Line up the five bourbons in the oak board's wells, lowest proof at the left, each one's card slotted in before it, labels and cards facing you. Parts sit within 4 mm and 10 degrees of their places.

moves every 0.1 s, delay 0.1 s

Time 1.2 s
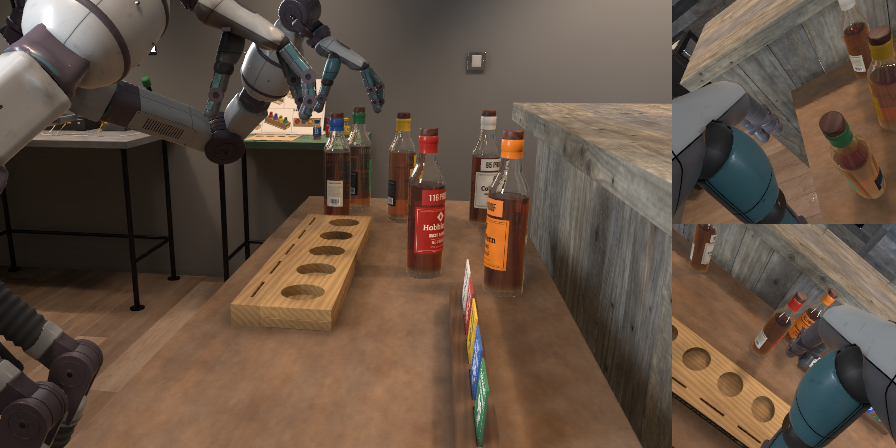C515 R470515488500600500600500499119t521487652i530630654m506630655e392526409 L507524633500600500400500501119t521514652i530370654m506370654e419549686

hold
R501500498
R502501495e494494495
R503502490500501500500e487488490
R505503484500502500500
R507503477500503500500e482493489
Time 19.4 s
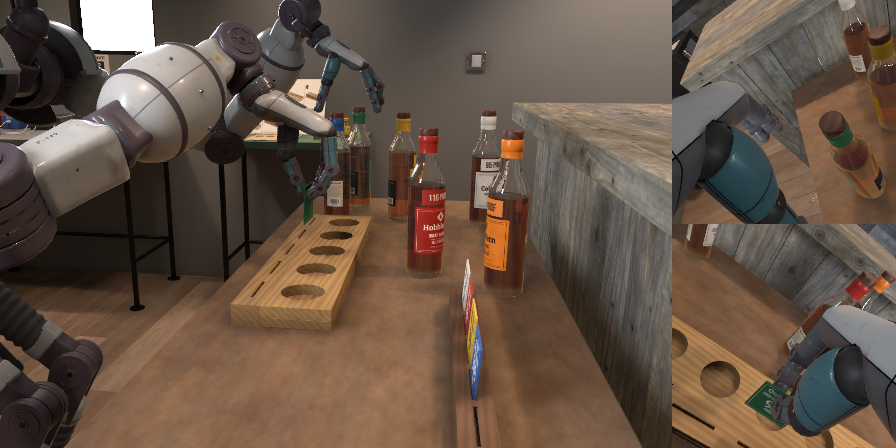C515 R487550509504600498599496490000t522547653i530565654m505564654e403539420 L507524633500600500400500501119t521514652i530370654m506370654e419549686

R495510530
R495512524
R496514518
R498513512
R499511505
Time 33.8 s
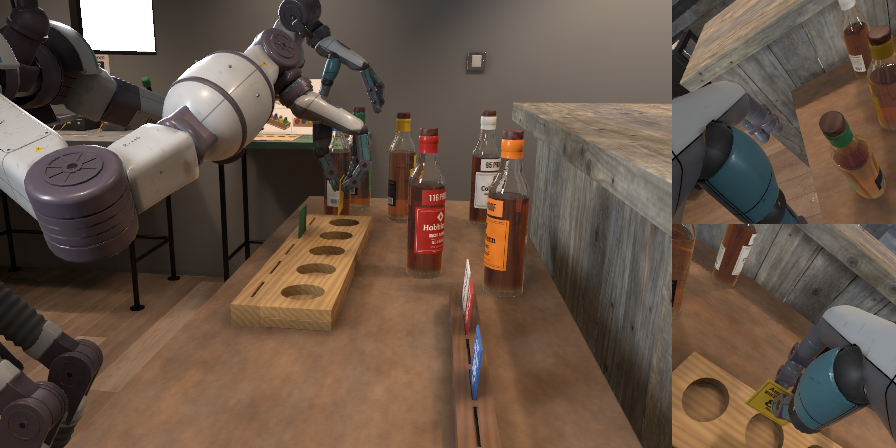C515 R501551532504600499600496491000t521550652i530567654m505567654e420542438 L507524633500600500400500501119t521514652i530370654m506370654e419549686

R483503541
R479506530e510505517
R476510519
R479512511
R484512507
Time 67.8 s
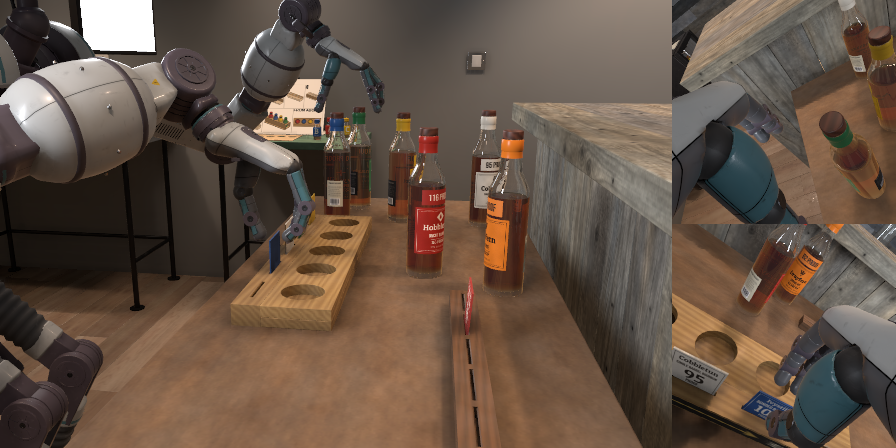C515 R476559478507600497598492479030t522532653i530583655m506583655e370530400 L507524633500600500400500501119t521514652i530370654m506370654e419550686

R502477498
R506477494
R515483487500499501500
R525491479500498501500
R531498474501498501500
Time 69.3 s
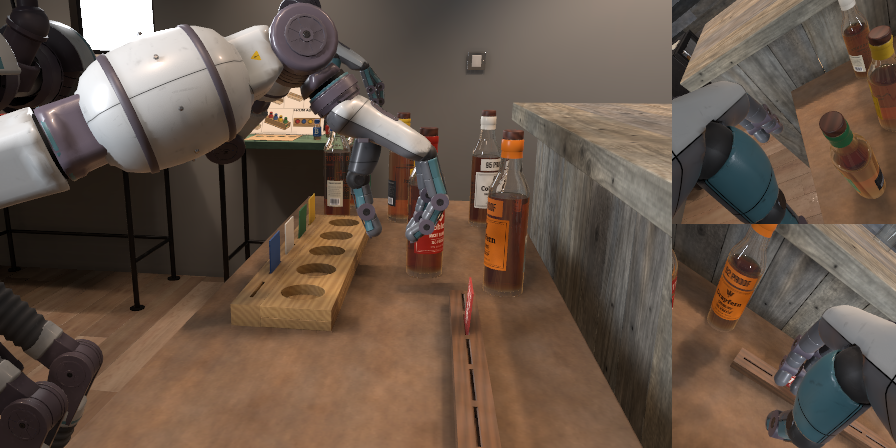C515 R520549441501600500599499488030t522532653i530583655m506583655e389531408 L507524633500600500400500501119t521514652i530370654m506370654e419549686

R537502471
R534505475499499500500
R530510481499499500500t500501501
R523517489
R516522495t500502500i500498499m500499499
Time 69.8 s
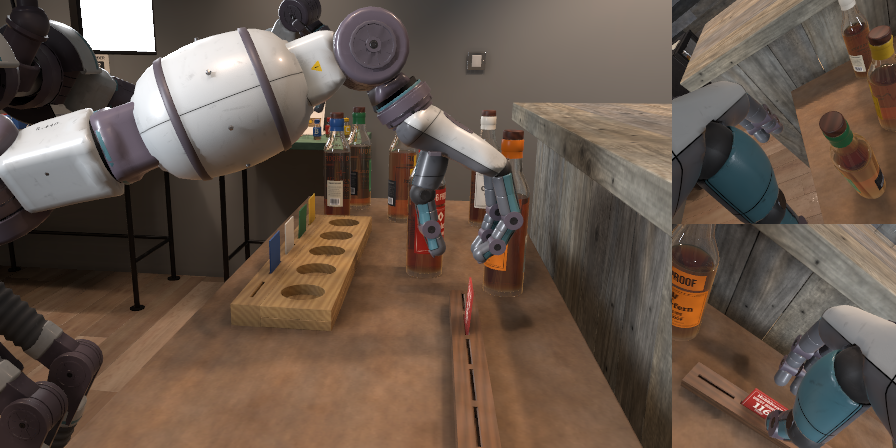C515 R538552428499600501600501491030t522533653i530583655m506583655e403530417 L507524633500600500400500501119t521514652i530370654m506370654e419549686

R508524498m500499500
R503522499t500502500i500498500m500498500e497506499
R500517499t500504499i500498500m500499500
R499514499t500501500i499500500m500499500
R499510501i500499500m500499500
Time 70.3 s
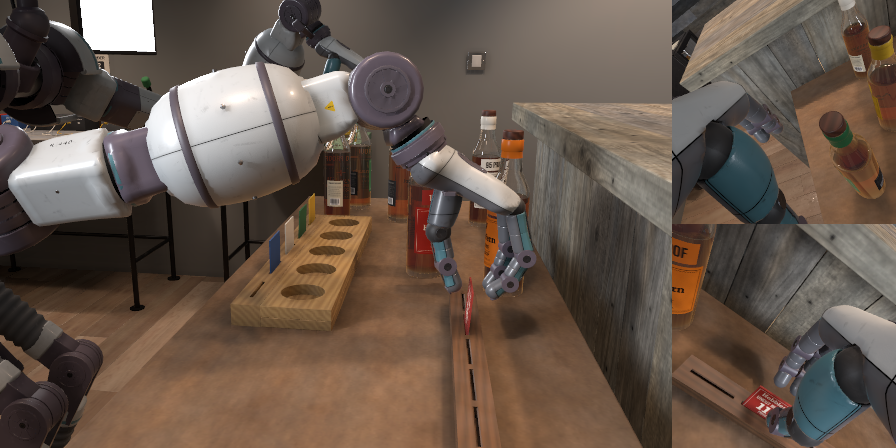C515 R541563427500600500600500491025t522536653i530580655m506581654e404533419 L507524633500600500400500501119t521514652i530370654m506370654e419550686

R500508501
hold
R500501500
Rt500501500i500498500m500498500
Rt500505500i500495500m500495500
hold
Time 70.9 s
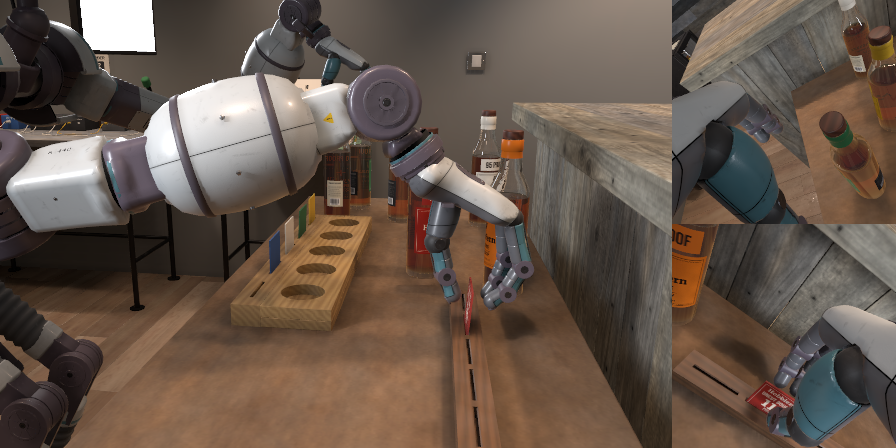C515 R541566427500600500600500491024t522536653i530580655m506580654e404535419 L507524633500600500400500501119t521514652i530370654m506370654e419549686

Ri500495500m500495500
Rt499504500i500495500m500495500
Rt499504500i500495500m500495500
Rt500504500i500494500m500495500
Rt500505500i500494500m500495500
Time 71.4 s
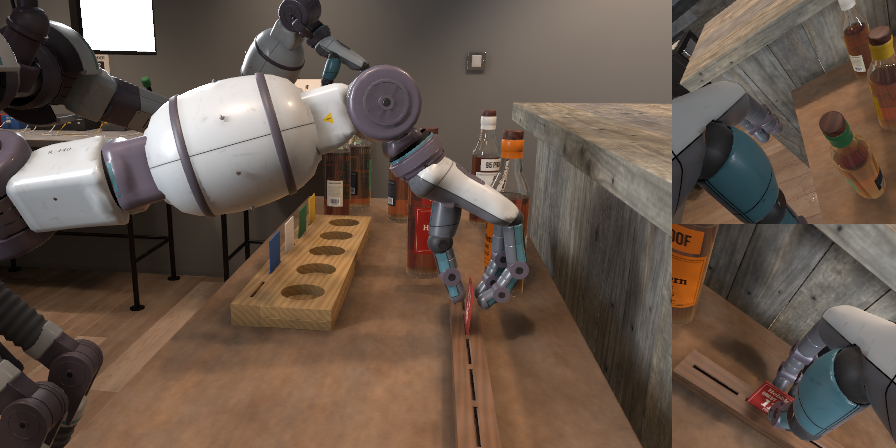C515 R541566427500600500600500491008t521543653i530571655m506572655e404535419 L507524633500600500400500501119t521514652i530370654m506370654e419549686

Rt500504500i500494500m500495500
Rt500504500m500495500
Rt500501499i500498499m500500499
Rt501506498i499495498m500499499
Rt501511496i499492497m500498498
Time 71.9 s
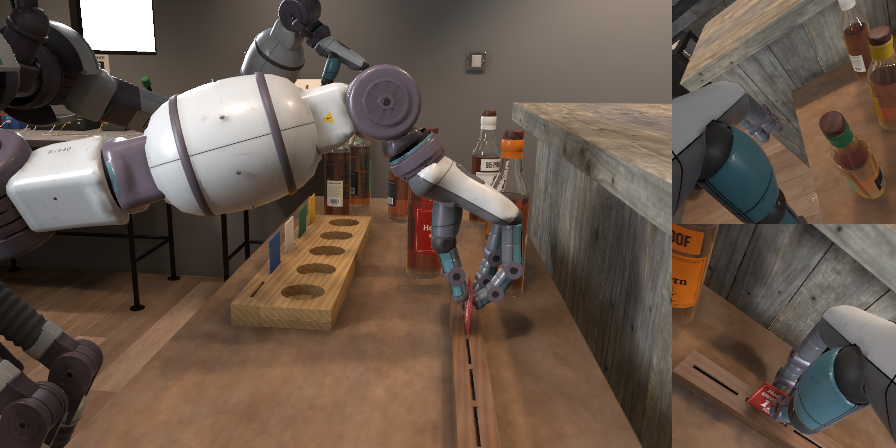C515 R541566427500600500600500491000t521546654i530566655m506566655e404535419 L507524633500600500400500501119t521514652i530370654m506370654e419549686

Rt501514495i499490496m500497498
hold
Rm500497499
R500498500
R500496500
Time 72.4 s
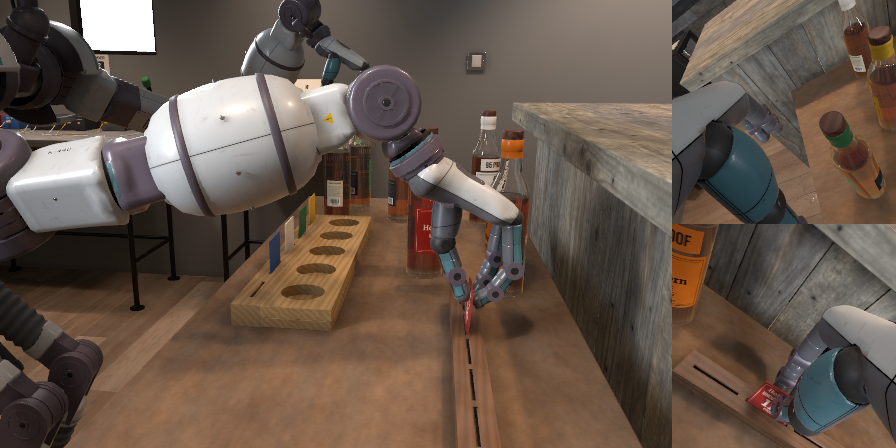C515 R541566427500600500600500491000t521548652i530566655m506565653e404535419 L507524633500600500400500501119t521514652i530370654m506370654e419549686

R501492500
R501491500
R500492501
R500494501
R500494500
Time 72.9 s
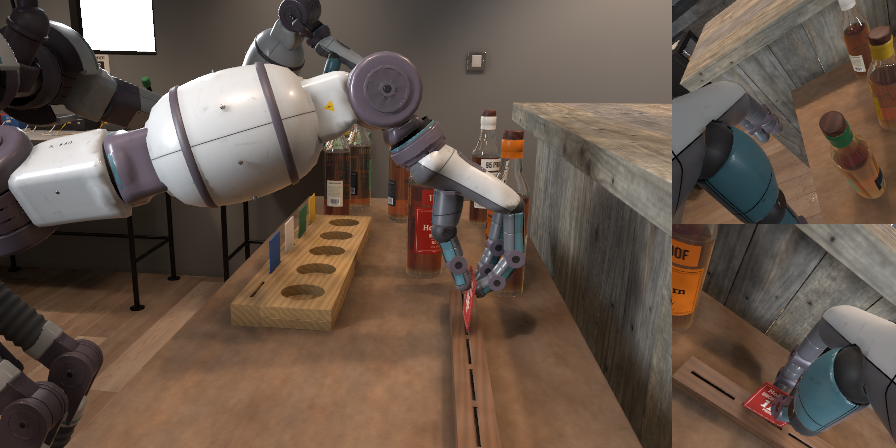C515 R541562427500600500600500491000t521548652i529565654m506566654e404534419 L507524633500600500400500501119t521514652i530370654m506370654e419549686

R500493499
R500488500
R498482501
R491479502
R482480503
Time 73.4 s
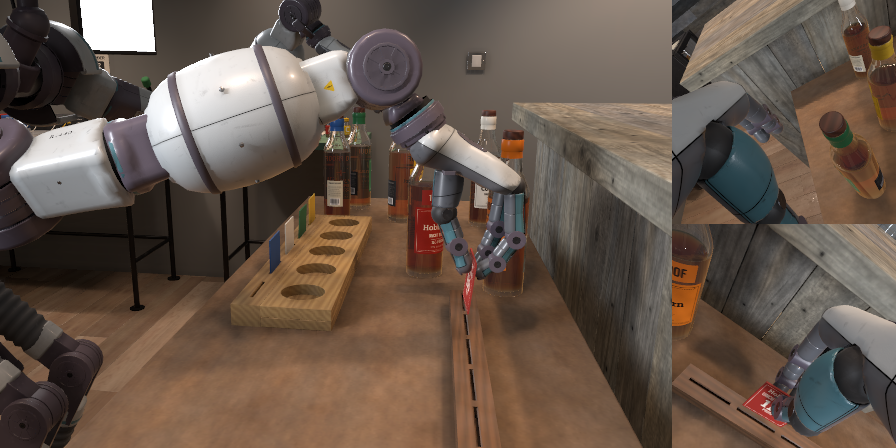C515 R540555428500600500600500491000t521548652i529565654m506566654e405532419 L507524633500600500400500501119t521514652i530370654m506370654e419549686

R472483506
R465486508e472495478
R457492511500501499500
R451499514
R448503516500501499500
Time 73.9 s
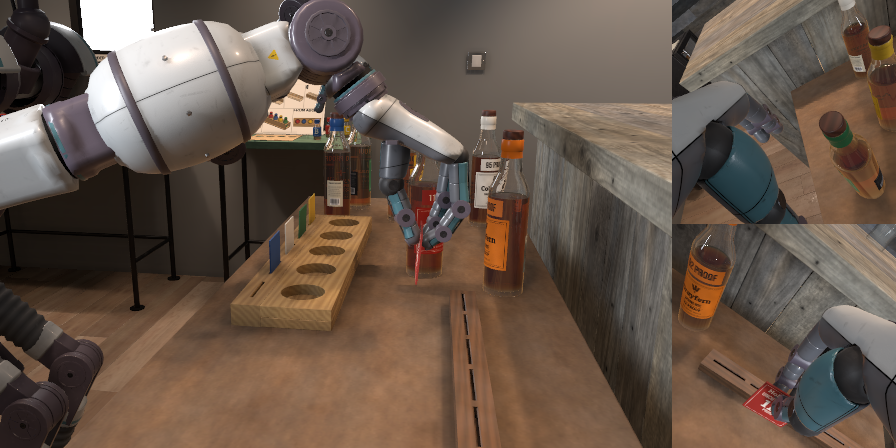C515 R523549432502600499599498490000t521548652i529565654m506566654e392530410 L507524633500600500400500501119t521514652i530370654m506370654e420550686

R449503517501501499500
R449504518501502499500e455486479
R449504518
R449504517500501500500
R450504516500501499500
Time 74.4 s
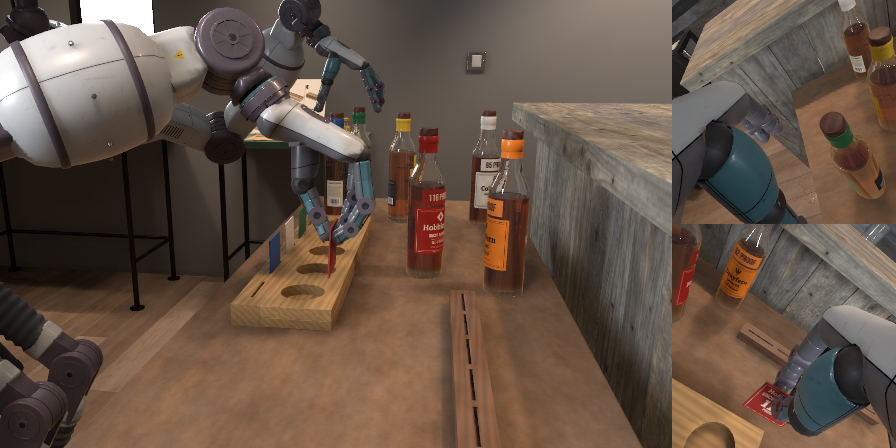C515 R496550441505600498599495487000t521548652i529565654m506566654e368524398 L507524633500600500400500501119t521514652i530370654m506370654e419549686

R454503515500501499500
R459504514501501500500
R468507515501501500500
R476510516m500496498
R486513513
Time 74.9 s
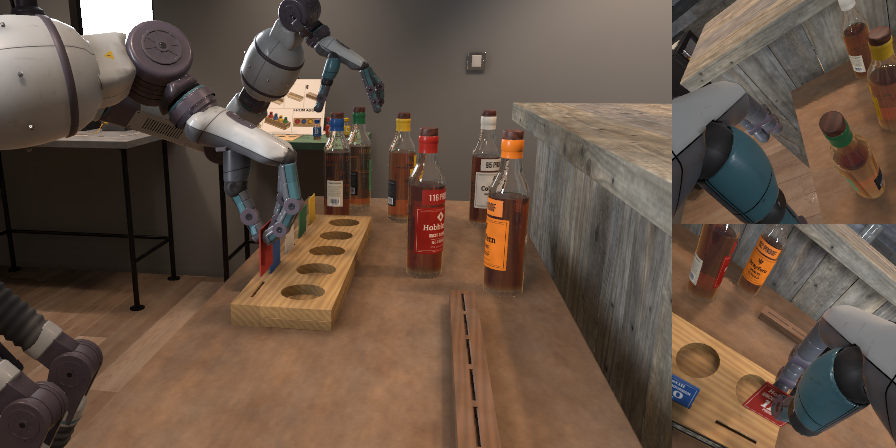C515 R475553450508600497599492485000t521548652i529565654m506566654e349512392 L507524633500600500400500501119t521514652i530370654m506370654e419549686

R494515509
R499513505
R500509502
R499505500
hold
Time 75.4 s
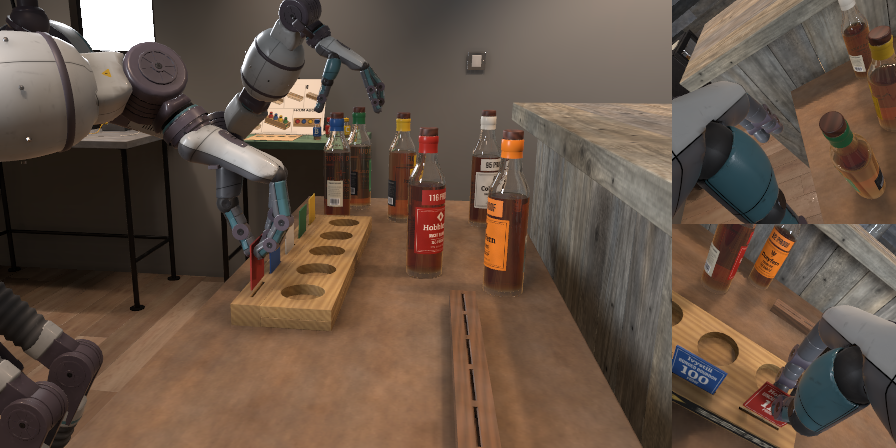C515 R472559453507600498599493485000t521548652i529565654m505565654e347512392 L507524633500600500400500501119t521514652i530370654m506370654e419549686

R500500500
hold
hold
hold
R500501500
R499502501499500499500
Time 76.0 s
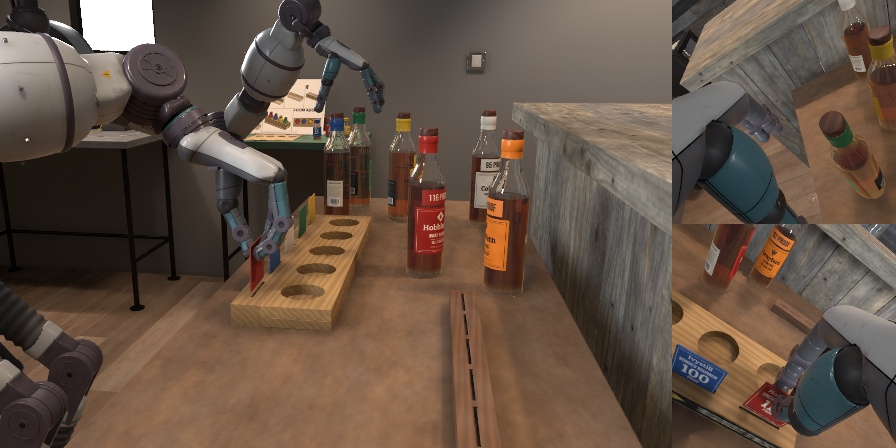C515 R472559453507600498599493485000t521548652i529565654m505565654e347512392 L507524633500600500400500501119t521514652i530370654m506370654e419549686

R499503501499499498500
R500502500499499498500
R500501500
hold
Rt501511497m501495498
hold
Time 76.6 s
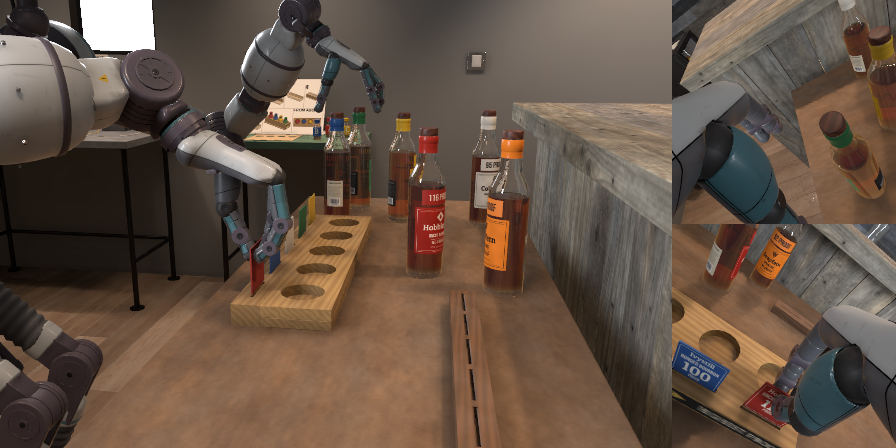C515 R472560453509600497599490486000t521548652i529565654m506565654e346511392 L507524633500600500400500501119t521514652i530370654m506370654e419549686

hold
R500501500
R499502500
R499503500
R500504499
R500505500
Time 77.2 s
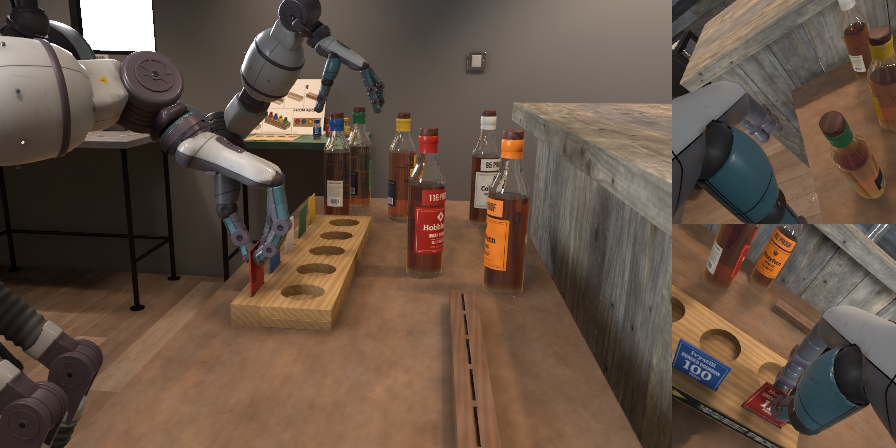C515 R472561453509600497599490486000t521548653i529565654m506565654e346511392 L507524633500600500400500501119t521514652i530370654m506370654e419549686

R500505500
R500504500
R500504500
R500503500
R500502500
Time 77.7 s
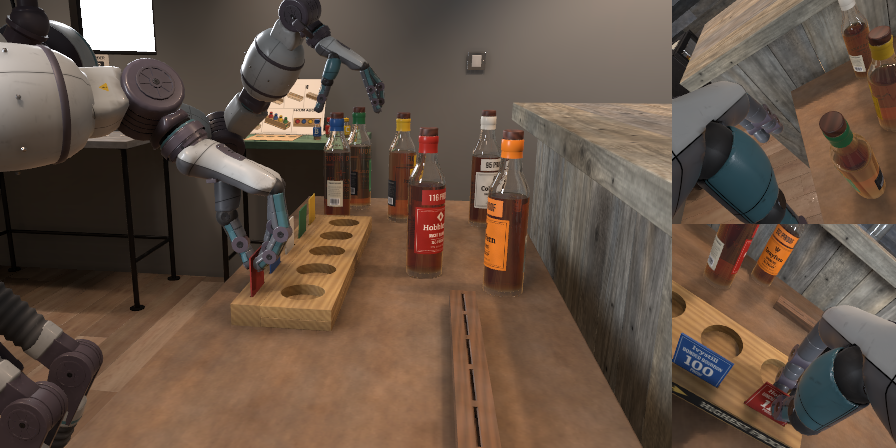C515 R472563453509600497599490486000t521548653i529565654m506565654e346512392 L507524633500600500400500501119t521514652i530370654m506370654e419549686

R500501500
hold
hold
Rt500509497i500494498m500496498
Rt500503499i500498499m500499499
Rt500499500i500501500m500501500
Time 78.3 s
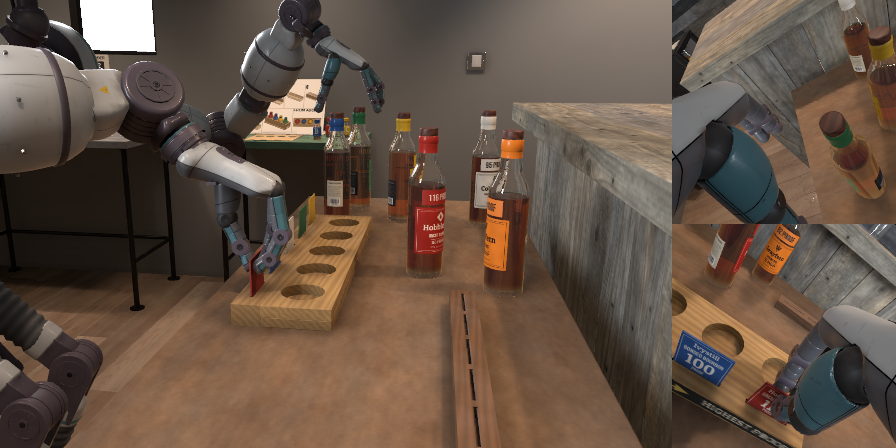C515 R472564453509600497599490486000t521548653i530565654m506565654e346512392 L507524633500600500400500501119t521514652i530370654m506370654e419549686

hold
Rt500499500i500501500m500501500
Rt500499500m500501500
Rt500497500i500503500m500503500
Rt500493500i500508500m500508500
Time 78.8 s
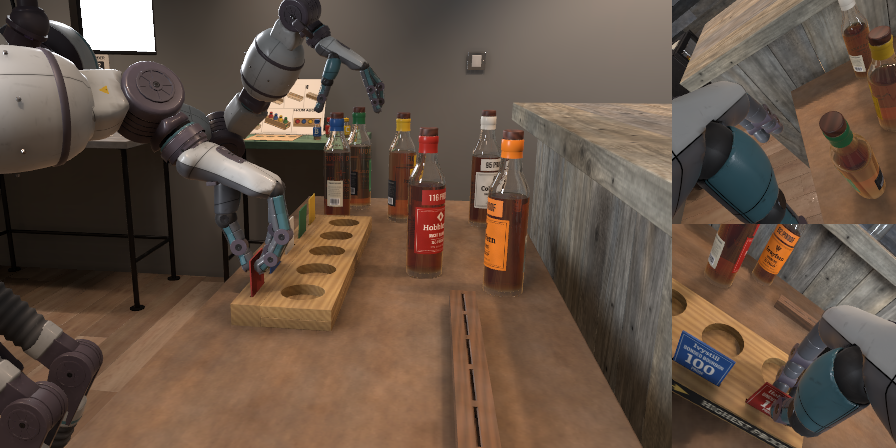C515 R472564453509600497599490486002t521545653i530567655m506567654e346512392 L507524633500600500400500501119t521514652i530370654m506370654e419549686

Rt500490500i500511500m500511500
Rt500489500i500513500m500513500
hold
hold
Ri500502500
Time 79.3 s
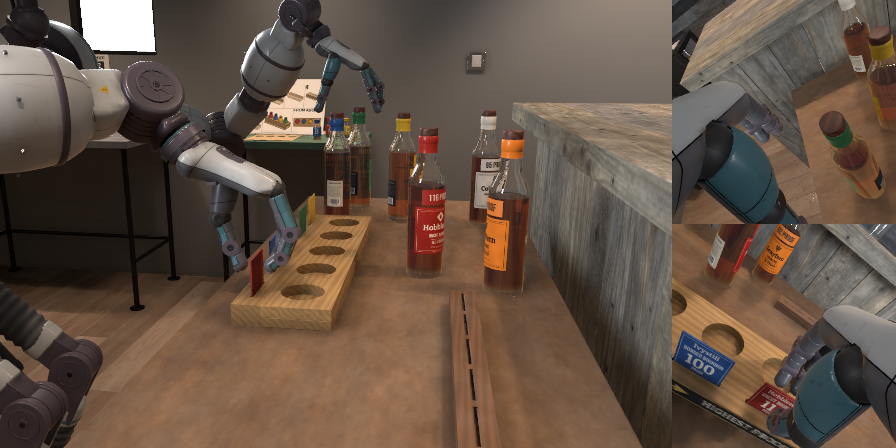C515 R472564453509600497599490486029t521533653i530582655m506582654e346512392 L507524633500600500400500501119t521514652i530370654m506370654e419549686

hold
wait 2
R501497500
R501494500
R500489500
R499485501
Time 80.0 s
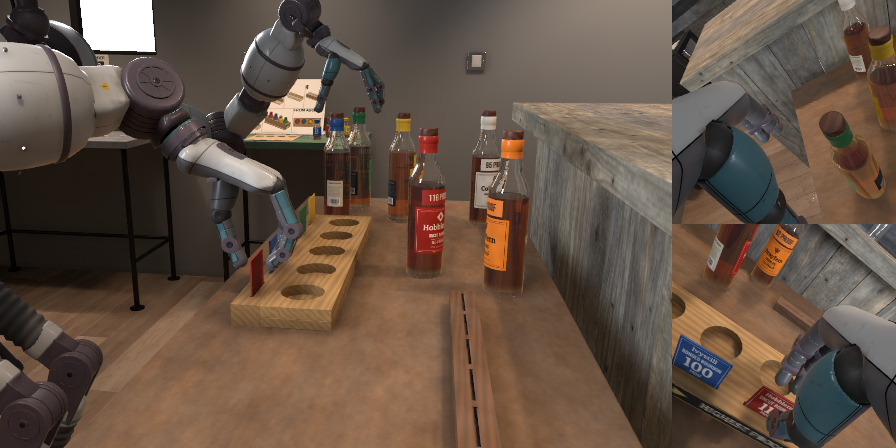C515 R472562453509600497599490486030t521532653i530583655m506583654e346512392 L507524633500600500400500501119t521514652i530370654m506370654e419549686

R500480501
R501477501500499500500t500499500i500502500m500502500
R505472502500495501500
R510470505500491501500m500502500
R515474508500488502500t501497500i500502500m500503500e518508503
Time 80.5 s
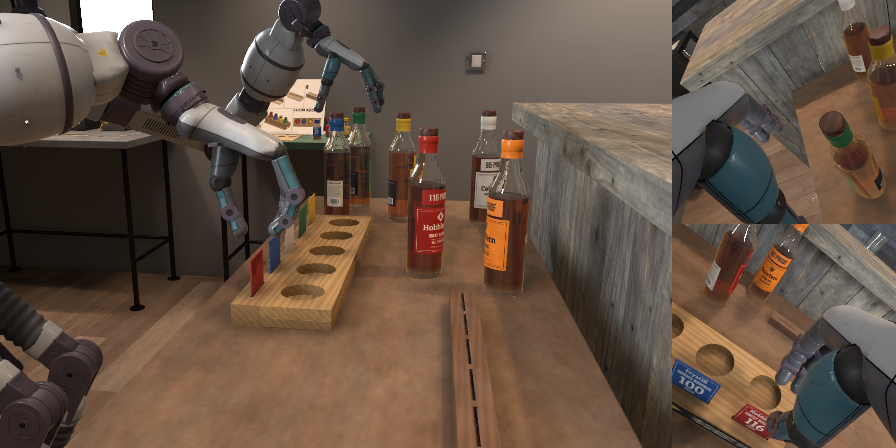C515 R473550454509600497599491491033t521532653i530585655m506584654e347511392 L507524633500600500400500501119t521514652i530370654m506370654e419549686

R518478509500485502500t501498500m500502500
R519479510500483502500t500496500i500504500m500504500
R518479510500483502500t500498500i500502500m500502500
R519478510500483502500t500495500i500505500m500504500
R520478510500483502500t500498500i500501500m500501500
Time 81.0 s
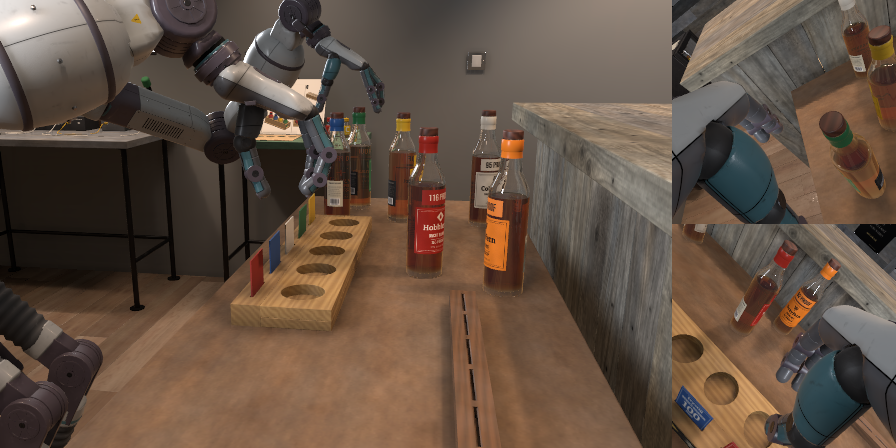C515 R482538459506600499598494520040t521528653i530588655m506588654e360517395 L507524633500600500400500501119t521514652i530370654m506370654e419549686

R521479510500482502500t500495500i500504500m500504500
R520479511500482502500t500498500i500501500m500502500
R519479511500483502500t500495500i500505500m500505500
R519478511500483502500t500499500i500501500m500501500
R519477511500483502500t500496500i500504500m500504500
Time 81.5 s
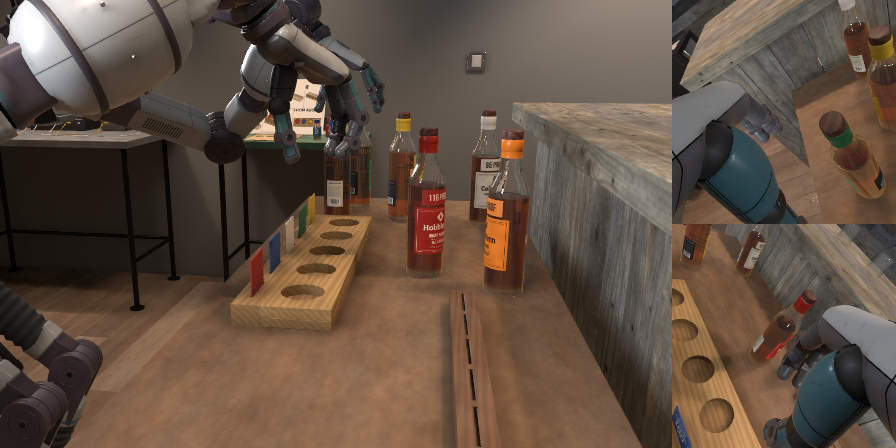C515 R493526465502600500586498551050t521523653i530593655m506593654e379523402 L507524633500600500400500501119t521514652i530370654m506370654e419549686

R519478511499483502500t500499500i500501500m500501500
R520482511499483501500t500495500i500505500m500505500
R520486512500483501500t500495500i500505500m500504500
R520489513500482501500i500504500
R520491514500482500500
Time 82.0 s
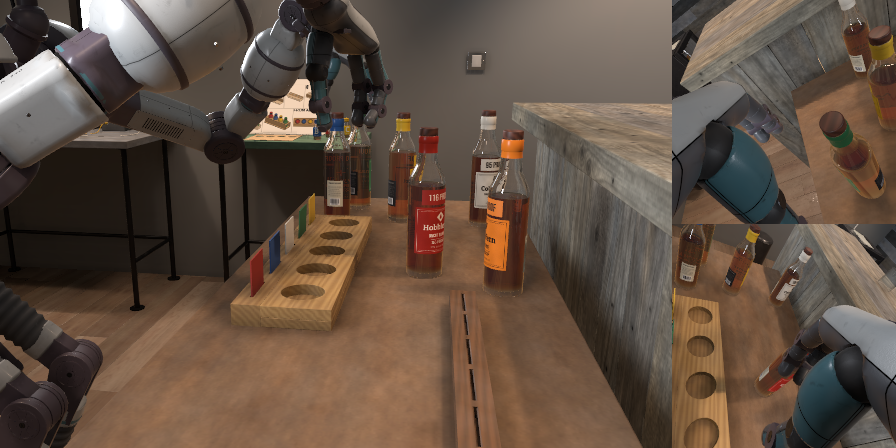C515 R503516471500600500565500576060t521518653i530598655m506598654e400523413 L507524633500600500400500501119t521514652i530370654m506370654e419549686

R521493514499483500500
R521493514499483500500
R521493514500483500500
R521493515500483500500
R521493514499483499500e528482528
